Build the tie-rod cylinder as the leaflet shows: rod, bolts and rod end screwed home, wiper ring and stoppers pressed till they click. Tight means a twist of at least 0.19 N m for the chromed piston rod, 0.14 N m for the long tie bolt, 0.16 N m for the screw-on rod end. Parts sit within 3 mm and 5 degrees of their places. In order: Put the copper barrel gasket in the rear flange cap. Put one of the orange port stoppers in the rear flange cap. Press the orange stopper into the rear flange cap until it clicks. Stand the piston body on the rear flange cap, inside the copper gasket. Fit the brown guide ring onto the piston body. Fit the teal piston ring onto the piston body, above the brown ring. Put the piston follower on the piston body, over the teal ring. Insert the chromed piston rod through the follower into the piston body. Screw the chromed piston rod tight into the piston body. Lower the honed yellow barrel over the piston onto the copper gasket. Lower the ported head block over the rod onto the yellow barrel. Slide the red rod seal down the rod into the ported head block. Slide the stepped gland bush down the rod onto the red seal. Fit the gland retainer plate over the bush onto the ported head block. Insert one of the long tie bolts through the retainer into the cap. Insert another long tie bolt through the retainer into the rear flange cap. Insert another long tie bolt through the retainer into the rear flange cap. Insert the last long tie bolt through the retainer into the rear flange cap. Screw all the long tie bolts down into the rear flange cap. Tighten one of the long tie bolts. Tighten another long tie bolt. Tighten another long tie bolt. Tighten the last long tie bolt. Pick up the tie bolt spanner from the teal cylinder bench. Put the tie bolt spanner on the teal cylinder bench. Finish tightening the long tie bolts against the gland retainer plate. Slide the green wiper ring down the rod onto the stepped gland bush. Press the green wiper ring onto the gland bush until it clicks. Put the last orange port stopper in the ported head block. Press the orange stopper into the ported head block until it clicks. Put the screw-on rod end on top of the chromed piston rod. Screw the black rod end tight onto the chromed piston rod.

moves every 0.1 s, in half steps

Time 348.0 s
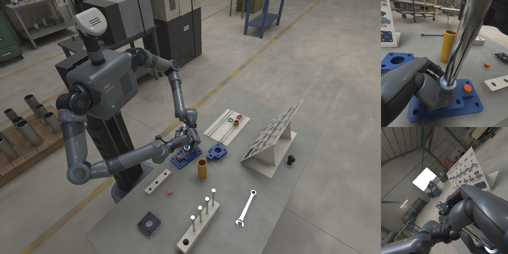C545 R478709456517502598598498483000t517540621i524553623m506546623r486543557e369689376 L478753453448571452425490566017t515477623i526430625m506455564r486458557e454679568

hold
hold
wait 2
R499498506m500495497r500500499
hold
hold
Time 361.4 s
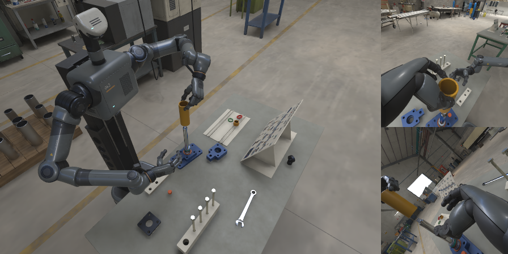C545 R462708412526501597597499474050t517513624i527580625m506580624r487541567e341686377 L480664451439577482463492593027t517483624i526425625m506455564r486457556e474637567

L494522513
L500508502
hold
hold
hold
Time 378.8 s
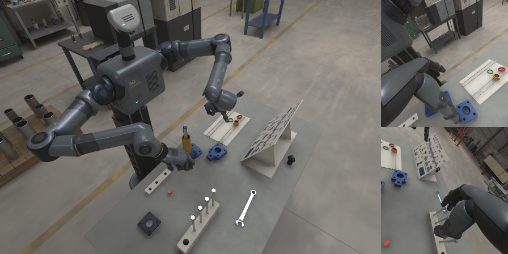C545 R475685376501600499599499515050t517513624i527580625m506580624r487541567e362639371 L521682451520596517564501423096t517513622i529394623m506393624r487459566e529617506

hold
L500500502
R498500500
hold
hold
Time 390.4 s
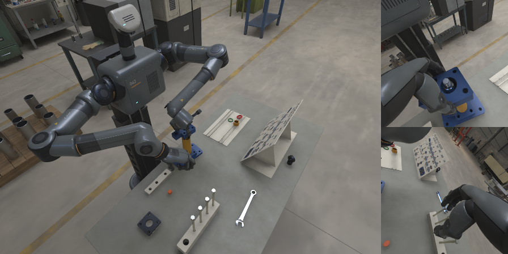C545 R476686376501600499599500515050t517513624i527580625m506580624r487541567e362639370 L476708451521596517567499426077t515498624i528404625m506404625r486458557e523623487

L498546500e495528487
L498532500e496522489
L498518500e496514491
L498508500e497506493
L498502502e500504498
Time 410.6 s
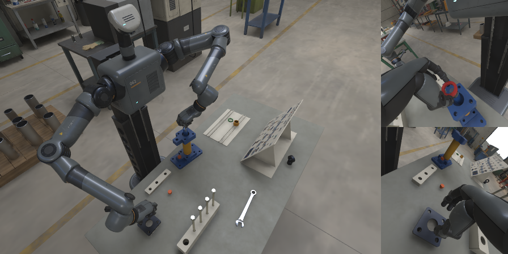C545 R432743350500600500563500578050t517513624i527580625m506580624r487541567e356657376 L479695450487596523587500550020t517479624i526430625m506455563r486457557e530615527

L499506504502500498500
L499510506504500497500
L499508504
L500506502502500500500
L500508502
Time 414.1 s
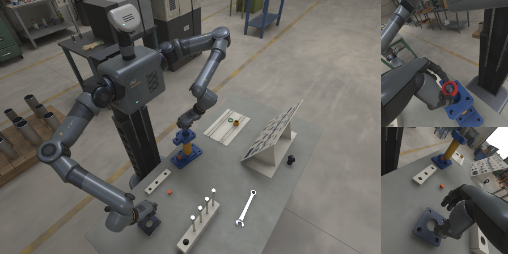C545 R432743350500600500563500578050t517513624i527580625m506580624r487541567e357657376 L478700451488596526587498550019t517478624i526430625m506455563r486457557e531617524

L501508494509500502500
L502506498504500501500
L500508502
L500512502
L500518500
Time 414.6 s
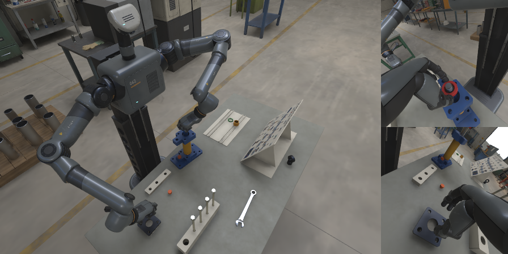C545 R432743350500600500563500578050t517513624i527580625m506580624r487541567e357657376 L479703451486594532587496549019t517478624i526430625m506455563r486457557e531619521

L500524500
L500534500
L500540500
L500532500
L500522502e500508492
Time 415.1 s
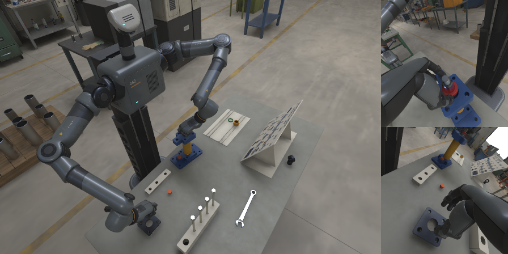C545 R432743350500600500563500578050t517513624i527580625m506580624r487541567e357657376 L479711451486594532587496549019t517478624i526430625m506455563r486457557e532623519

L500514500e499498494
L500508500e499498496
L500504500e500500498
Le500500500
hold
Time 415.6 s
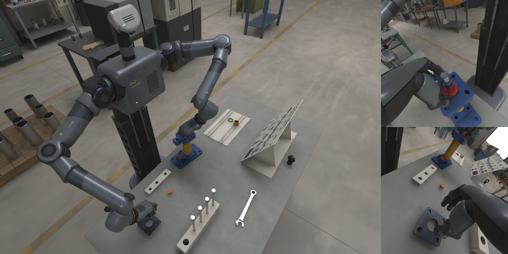C545 R432743350500600500563500578050t517513624i527580625m506580624r487541567e356657376 L479713451486594532587496549019t517478624i526430625m506455563r486457557e531623518

hold
Lt501489498i499512497
L500498500t501496499i500504499
Lt500501500i500499500
L502498498t500501500i500499500
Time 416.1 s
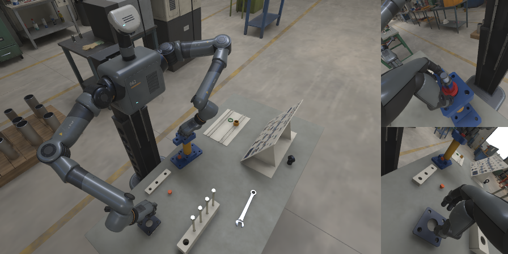C545 R432743350500600500563500578050t517513624i527580625m506580624r487541567e356657376 L479713451486594532587496549021t517479624i526429625m506455563r486457557e531623518

L502498498t500502500i500498500
L501496496t500502500i500498500
L508482486t500505500i500495500m500501502r500501502
L515464475t500507500i501493500m500501505r500501505
L521448463m500500506r500501505
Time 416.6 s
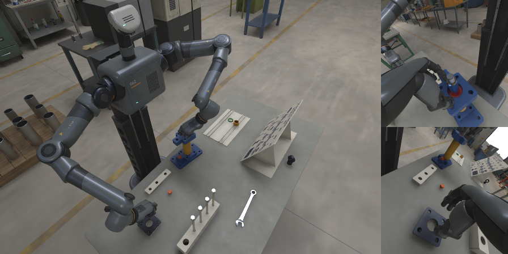C545 R432743350500600500563500578050t517513624i527580625m506580624r487541567e356657376 L481709448486594531587496549028t517484624i526423625m506456565r487458559e531622517

L524442457m500500506r500501505
L521448461m500500506r500501505
L515462473m500501505r500501504e497486484
L508480486r500501503
hold
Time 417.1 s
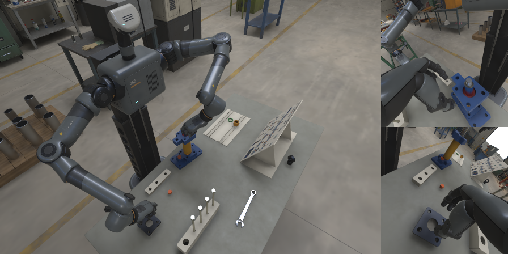C545 R432743350500600500563500578050t517513624i527580625m506580624r487541567e357657376 L485697439486594532587496549033t517488624i527420625m506456574r487459566e531619514

hold
hold
hold
hold
L520510517500494500500t500499500i500501500
L539524535498488500500t500495500i499505500
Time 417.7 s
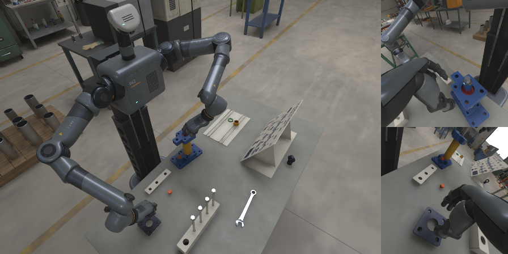C545 R432744350500600500563500578050t517513624i527580625m506580624r487541567e357657376 L488699441485594531585496552032t517487624i526421625m506456574r487460566e531619515

L557534554498484498500t500498500i500502500e503502567
L568540564498480498500t500497500i500504500e500502571
L572542565498478498500t500490499i499509498m500500498r500500498e496506576
L570544568500480498500t500499500i500501500m500500501r500500501e493508571
L570544568500480498500i500498500m500500501r500500501e490508565
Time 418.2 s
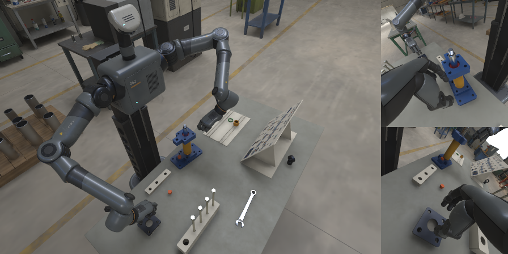C545 R432743350500600500563500578050t517513624i527580625m506580624r487541567e356657376 L504709457481595526575497566020t517479623i526429624m506456574r487460565e530621535

L572544565500480498500e488510563
L572544567498480498500e486508556
L572544567498478498500i500499500
L570544566500478498500
L572544565500480498500
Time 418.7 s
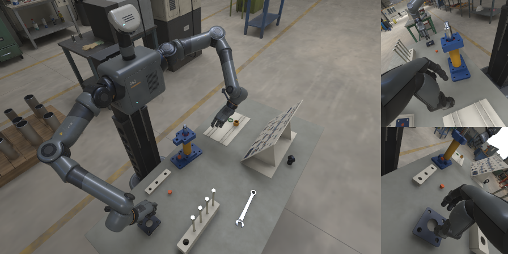C545 R432743350500600500563500578050t517513624i527580625m506580624r487541567e356657376 L523721475477595521560497580027t517483624i526424625m506456575r487460567e526624549

L570542566498480498500
L570542568498480498500e492512522
L570544568500480498500e494510513
L570544566500478498500e498516509
L570544566500478498500
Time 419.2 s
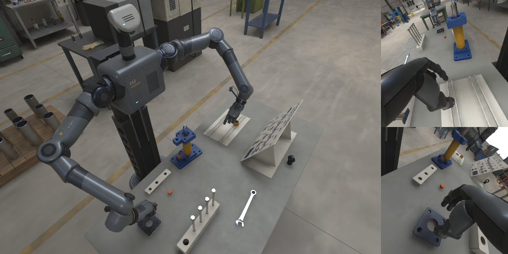C545 R432743350500600500563500578050t517513624i527580625m506580624r487541567e356657376 L544734495475596514541498591027t517484624i526424625m506456575r487460567e525628555

L570542566497480496500
L570544566497480496500
Re500502500 L567542562500480498500e499546504
L555534552500484498500e495548507
L538524539500488498500e497538505
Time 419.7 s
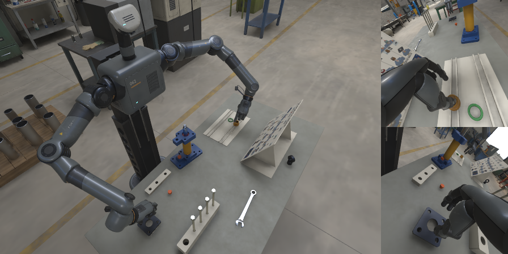C545 R432743350500600500563500578050t517513624i527580625m506580624r487541567e356657376 L561745511474596508525499597027t517484624i526424625m506456575r487460567e524639556

L521512522500492498500
hold
hold
hold
L502510500
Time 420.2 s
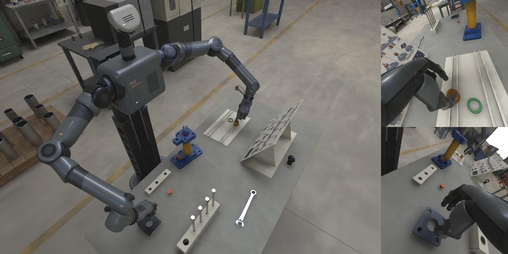C545 R432743350500600500563500578050t517513624i527580625m506580624r487541567e356657376 L563746513475597507523499597027t517484624i526424625m506456575r487460567e524641556

L502522500
L500526498e501528494
L500524498e499528496
L498524500e499526496
L498524500e497522496
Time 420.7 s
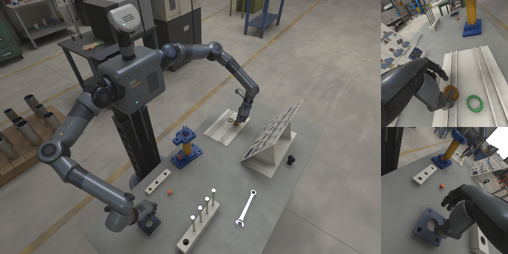C545 R432743350500600500563500578050t517513624i527580625m506580624r487541567e356657376 L563753512474596507523499597027t517484624i526424625m506456575r487460567e524647555

L500520502e497518496
L500512500e500516498
Le498508502
hold
L500500500
hold
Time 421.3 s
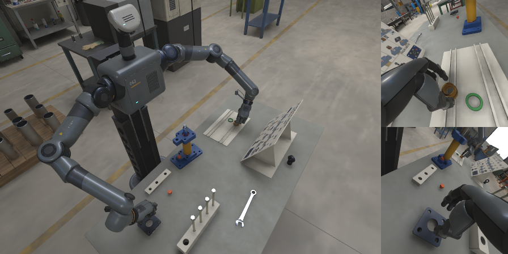C545 R432743350500600500563500578050t517513624i527580625m506580624r487541567e356657376 L563755512475597507523499597027t517484624i526424625m506456575r487460567e523651554

Lt500497500i500503500
Lt500495500i500505500
L500502500t500495500
L500504500t500495500i500505500
L500504500t500496500i500505500
Lt500501500i500505500
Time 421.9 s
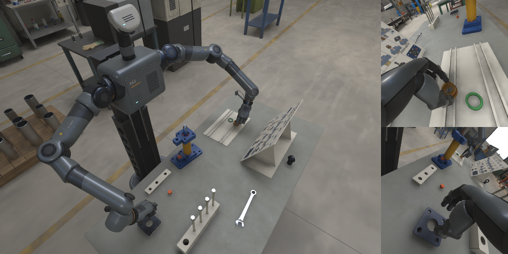C545 R432743350500600500563500578050t517513624i527580625m506580624r487541567e356657376 L563756513475597507523499597018t517478624i526430625m506456575r487460567e523651554

L500502500i500502500
Lt501493499i500506499m500500499r500500499
Lt501485497i499512496m500500497r500500497
Lt502480495i499517494
L500500500m500500497r500500497
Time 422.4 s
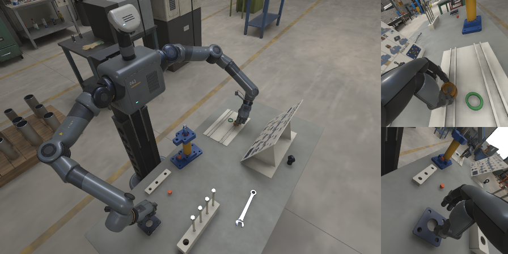C545 R432743350500600500563500578050t517513624i527580625m506580624r487541567e356657376 L563756513475597507523499597015t516477623i525433624m506456573r487460565e523652554

L500496500t503481496i499517495m500500497r500500497
L500472498500502500500t503482496m500500497r500500497
L500444498500504500500m500500497r500500497
L495416497500510500500
L488398492500518500500i498518494m500500497r500500497
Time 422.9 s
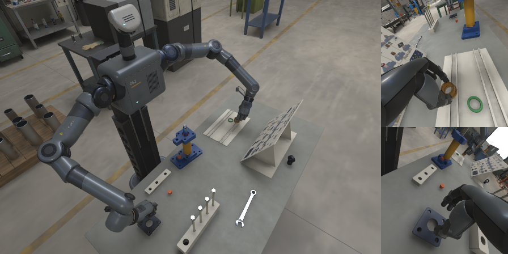C545 R432743350500600500563500578050t517513624i527580625m506580624r487541567e356657376 L563749512475597508525499597014t515476623i525433625m506456569r487460561e522644558

L479394486500522500500
L471400479500522502500e491440518
L460406471500524502500t505482496m500500497r500499499
L450414463500524502500
L438424455500524502500
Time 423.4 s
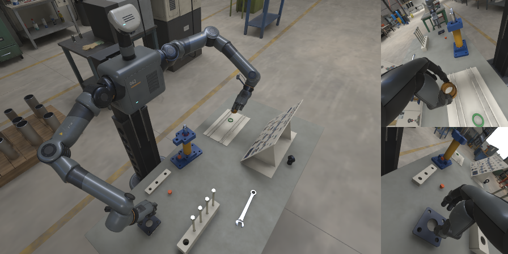C545 R432743350500600500563500578050t517513624i527580625m506580624r487541567e356657376 L553719506478597513547498588015t515476623i525433625m506456564r487459558e519628565

L431434450500524502500m500499499r500499499
L424446445500522502500
L420456442498520500500
L418466443498520500500
L415470441500520502500
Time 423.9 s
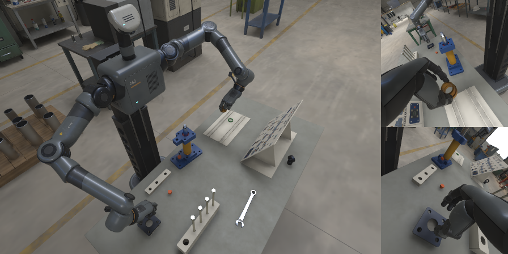C545 R432743350500600500563500578050t517513624i527580625m506580624r487541567e356657376 L533705491482597517564498577015t516476624i525433625m506455563r487458557e517622566

L415470439500518502500e513498481
L415470439498518500500e515496475
L415470439498518502500
L415470439500520502500
L415470439500520500500
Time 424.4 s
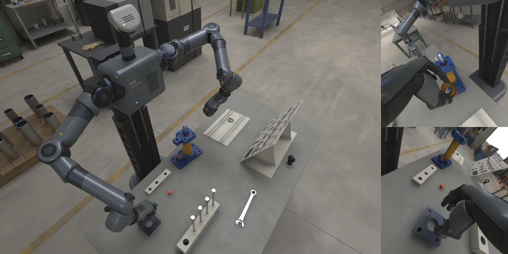C545 R432743350500600500563500578050t517513624i527580625m506580624r487541567e356657376 L510697474484597521577499564015t516476624i525433625m506455563r487458557e522623559

L415472441498518500500
L415472441498518502500
L413470440498518502500
L415470441500518500500e526512424
L418476445500520500500e522508414
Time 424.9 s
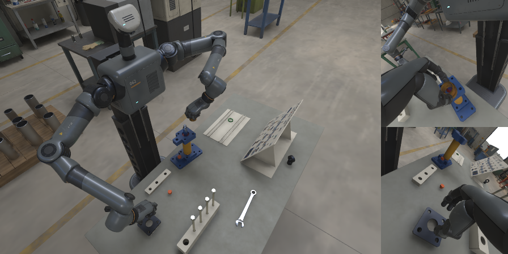C545 R432743350500600500563500578050t517513624i527580625m506580624r487541567e356657376 L489690460488597523586499551015t516476624i525433625m506455563r487458557e529628542

L439500459498518500500e515514428
L464520474498514500500
L486518491t505482495r500499500
hold
L500500502
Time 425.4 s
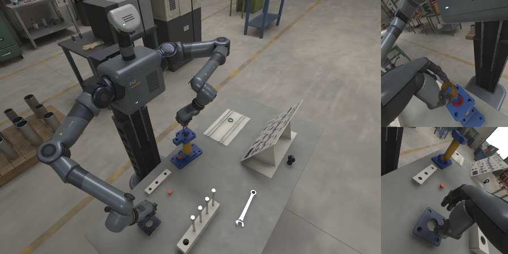C545 R432743350500600500563500578050t517513624i527580625m506580624r487541567e356657376 L478692451491597524592499540015t516476624i525433625m506455563r486457557e532631530

hold
hold
L500504500
L498510502
L499512504
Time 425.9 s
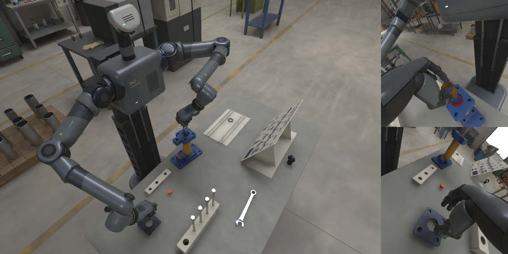C545 R432743350500600500563500578050t517513624i527580625m506580624r487541567e356657376 L478692451491597524592499540015t517476623i525433625m506455563r486457557e532631530

L500510502
L500514500
L500520500
L500520500
L500518500
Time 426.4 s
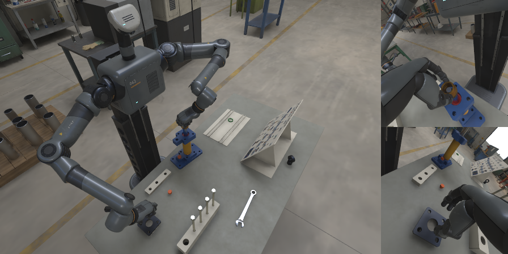C545 R432743350500600500563500578050t517513624i527580625m506580624r487541567e356657376 L478697452491597524592499540015t517476623i525433625m506455563r486457557e532634530

L498512500
L498508502
hold
L500500500
hold
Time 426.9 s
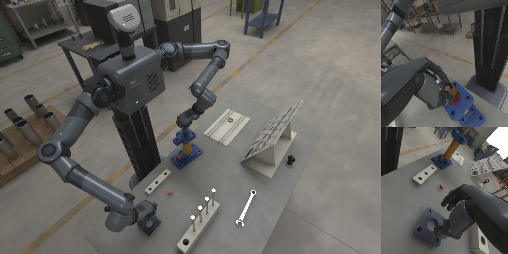C545 R432743350500600500563500578050t517513624i527580625m506580624r487541567e356657376 L478699452491597524592499540015t517476623i525433625m506455563r486457557e532635530

hold
L500512500
L500528500
L500544502
L500550502e498520492
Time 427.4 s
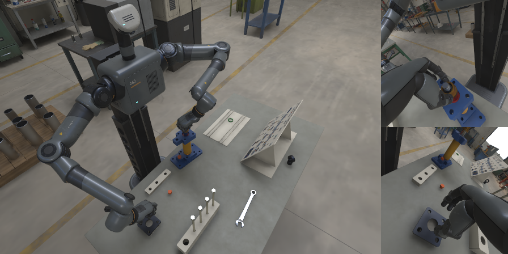C545 R432743350500600500563500578050t517513624i527580625m506580624r487541567e356657376 L478705452491597524592499540015t517476623i525433625m506455563r486457557e532638529

L500542500e498516492
L500530500e499514496
L500520500e499510496
L500510500e499504496
L500504500
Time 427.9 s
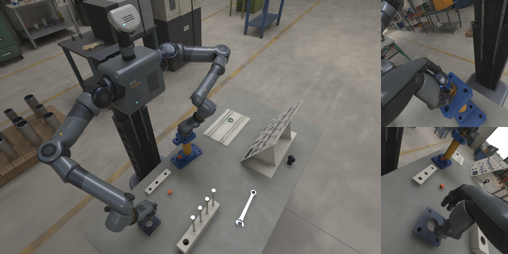C545 R432743350500600500563500578050t517513624i527580625m506580624r487541567e356657376 L478713452491597524592499540015t517476623i525433625m506455563r486457557e532641528

hold
hold
hold
Rt500495500i501506500m500506500 Lt502491498i499509497
Rt500489500i501511500m500511500 L500500500t499500500i500501500
Rt500484500i501516500m500516500 L500498500t500501500i500499500
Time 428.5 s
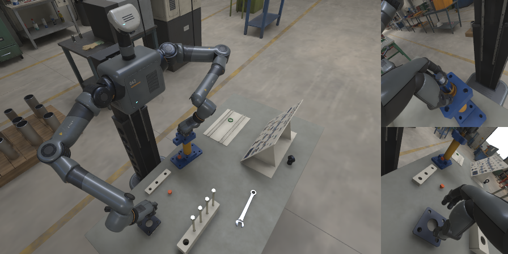C545 R432743350500600500563500578064t517507624i527588625m506587625r487541567e357657376 L478713452491597524592499540017t516477624i525432625m506455563r486457557e532641528

Rt500482500i501514501m500517500 L502498498t500502500i500499500
Ri501508501 L502498498i500498500
Ri501505500 L501494496t500502500i500498500
L507478484t500507500i501492500m500501504r500501504
R500502500i500502499 L512460469t500506500m500500506r500501505
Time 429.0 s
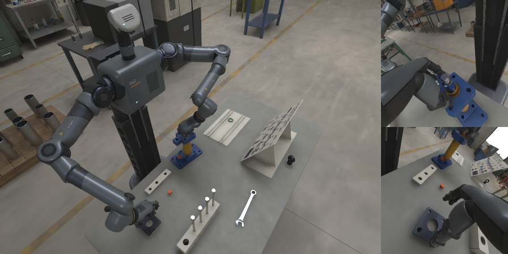C545 R432743350500600500563500578093t516492623i529601625m506602625r487541567e357657376 L479711450491597524592499540022t517480624i526428625m506456564r486457558e532640527

R500514498 L518442456m500500506r500501505
R501530496 L523430453m500500506r500501505
R503540493 L529428480493500503500m500500505r500501504e501468506
R505542493 L534436518485500507500m500500504r500501504
R504538497 L544460557481500508500m500500503
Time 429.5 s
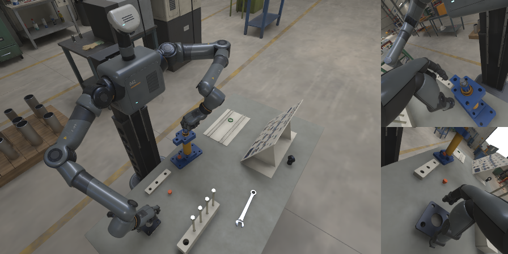C545 R432753348500600501563499578092t516491623i528597626m506602625r487541567e360663377 L487692445488598516592505540029t517485623i526422625m506456574r487459566e532634527

R502534500 L554488581481500508500
R502526500 L560500588483500509500
R500522500 L560504586483500509500
R500518498 L557512583481500508500e462470587
R500512498 L552520578481500508500
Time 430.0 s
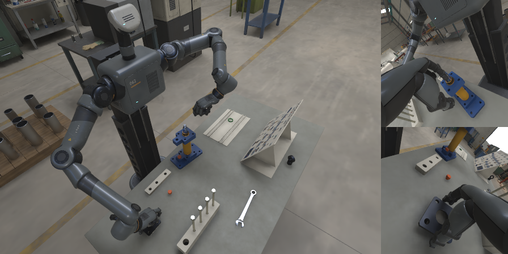C545 R433759348500600500563500578092t516491623i528597626m506602625r487541567e364667378 L502693467481598498591519538029t517485623i526422625m506456575r487460567e524628556

R500504500 L535534554485500507500
L520542529491500506500
L508528509496500503500
L502510500
hold
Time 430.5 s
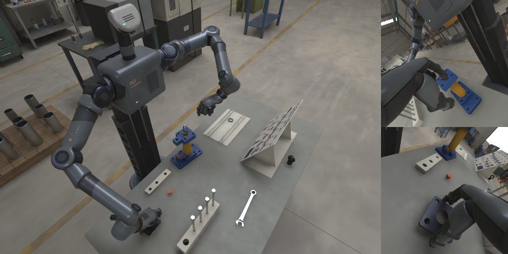C545 R433759348500600500563500578092t516491623i528597626m506602625r487541567e364668378 L505700472477597491590524537029t517485623i526422625m506456575r487460567e520627562

R498500500
hold
hold
R500502500t500508501i500500499m500495500
Ri500500499
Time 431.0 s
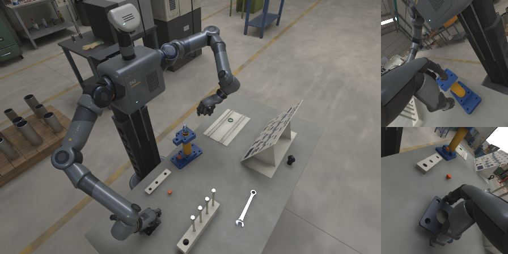C545 R432760348500600500563500578086t517495624i528596626m506599624r487541567e364668378 L505700473478597491590524537029t517485623i526422625m506456575r487460567e520627562

R500504500i500503499m500495500
Rt500499500i501507498m500495500
R498504500m500495500
R500504500m500495500
Rt500506501i500501500m500498500
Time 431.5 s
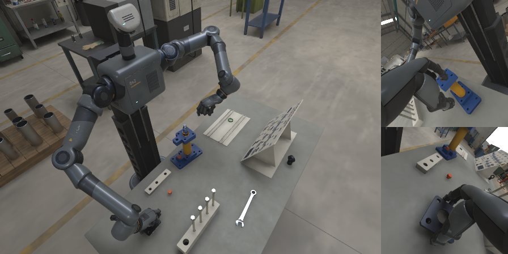C545 R432760348500600500563500578086t516495623i528600625m506594624r487541567e364668378 L505699473478597491590524537029t517485623i526422625m506456575r487460567e520627562

Rt501516502i500495501m500494500r500500497
Rt501525501i499491502m500490500
R500500500t501525501i499491502m500487500r500500497
R500496500i500492501m500485499r500500497 L502502500
R500474502500498500500r500500497 L513506502500492500500
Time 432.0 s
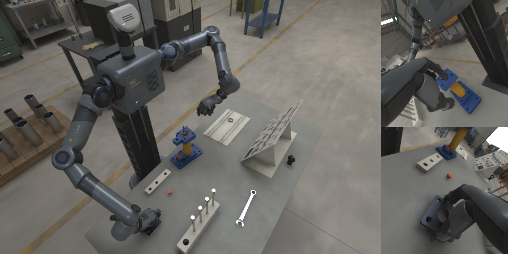C545 R432760348500600500563500578079t517500624i528596626m506595625r487541563e364668378 L506700472478597491590524537029t517485623i526422625m506456575r487460567e520627562

R501446506500494500500r500500497 L525510505502480500500
R505426527500486500500r500500497 L538516507504470499500
R510420553500476500500e472450491 L545520510506466497500
R515430577500472500500r500501497e476454492 L549520509506464497500
R517442586500472500500e481462496 L550520507506462497500
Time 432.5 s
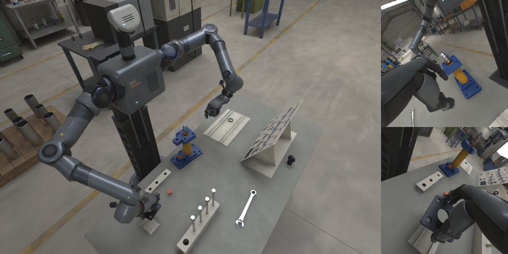C545 R435742361500600499547501588079t517500624i528596626m506595625r487541558e357658376 L517705474482598490575521563029t517485623i526422625m506456575r487460567e518626565

R518448590502474500500e485472499 L548522507506462497500
R520448590502474500500t500522500r500501499e493476497 L548522507504464497500
R518448592502474500500e499480496 L548520507504464497500
R518446592500474500500e503484495 L548520507506462497500
R520446592500472500500e509488492 L548520507506462497500
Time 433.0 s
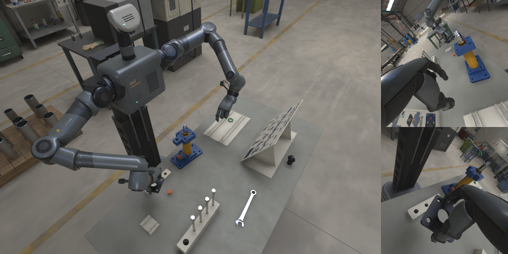C545 R439728386500600499524501597079t516500624i528596626m506595625r486542557e355651375 L531711476488599490548515586029t517485623i526422625m506456575r487460567e516624568

R518448590502472500500 L548520507506464497500
R518448590502474502500 L548520507506464497500
R518446590502474502500 L548520505506464497500
R520446592502474500500 L548520505504462497500
R520448592500474500500 L548522507504462497500
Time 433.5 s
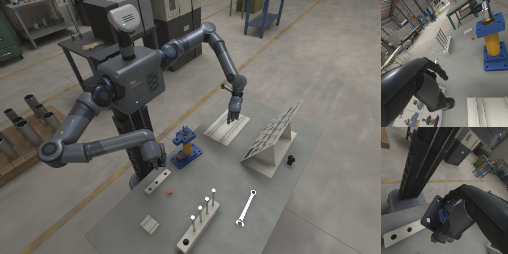C545 R444714411500600500499500600079t516500624i528596626m506595625r486542557e361653373 L544716477492599491515510598029t517485623i526422625m506456575r487460567e515624569

R518448592500474500500 L548522507506464497500
R518448590502474500500 L548520505506464497500
R523448589502472500500 L548520505506462497500
R529448588502470500500 L548522505506462497500
R541452584500470500500 L548522505506464497500
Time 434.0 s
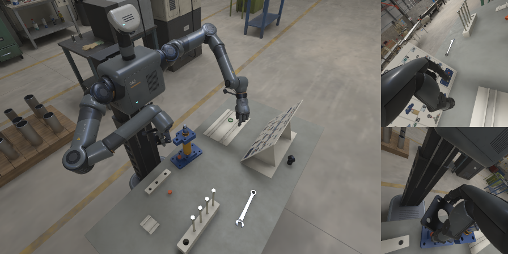C545 R450700436500600500472500596079t516500624i528596626m506595625r486542557e382662371 L558722479496600495480504598029t517485623i526422625m506456575r487460567e516626568

R553454581500468500500 L548522505506464497500e508506490
R567460571500466500500 L550520505505464495500
R580468556502466500500 L547520503505464495500
R593478537502468500500 L538518505504470497500
R594490520500470500500 L529512503502478498500
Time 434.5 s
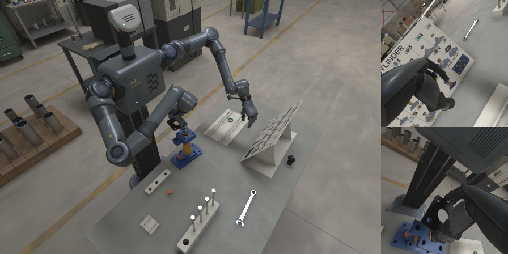C545 R468693451499600500446500584079t516500624i528596626m506595625r486542557e419664378 L569727480499600499453500588029t517485623i526422625m506456575r487460567e518631566

R569512507500476500500 L517506503502488498500
R537530501502482498500
R512522498502490498500
R500506498
hold
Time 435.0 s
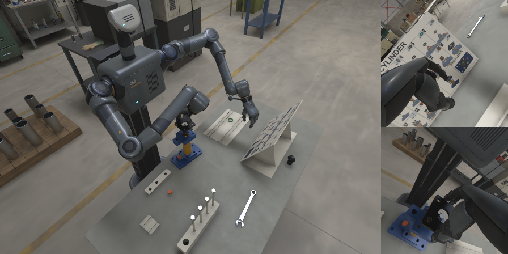C545 R479697452499600500434499575079t516500624i528596626m506595625r486542557e429664384 L571728481500600500449500586029t517485623i526422625m506456575r487460567e518632566

hold
L500500500
hold
R498498500
R497500505500502498500
